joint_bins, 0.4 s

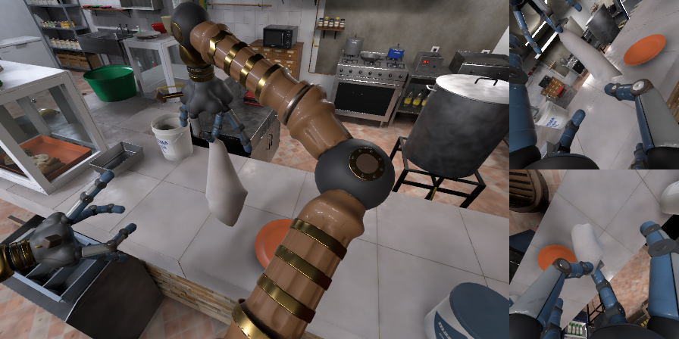R joints 70 113 -69 88 106 -104 77, 664 -494 418, 15 -8 -99, 59 -79 15, 0, tips 0 -15 178, 116 0 177, 1 4 178, -116 0 177. L joints 35 72 -80 130 -132 40 -57, 579 -198 274, 33 -91 -26, -94 -34 0, 60, tips 0 40 179, 146 0 158, 0 -40 179, -146 0 158. Torso joints 436. Camera 88 -375 771, 70 -30 -65, -40 -92 -1

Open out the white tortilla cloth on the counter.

127 130 137 126 124 123 134 0 128 128 128 128 128 128 128 128 128 128 128 128 128 129 129 128 128 128 128 78 128 128 128 128 128 128 128 128 128 128 128 128 127
